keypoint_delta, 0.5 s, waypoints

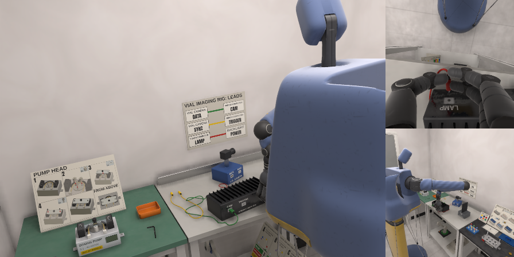R 286 817 1389, -1 100 2, -91 0 -42, 0, tips 0 -15 159, 15 5 162, -15 11 161. Base. Camera 860, -3 29 96, 99 11 0

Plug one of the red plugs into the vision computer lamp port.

R498501499496499500504499504t500508495i500492495m500493496 B500500500
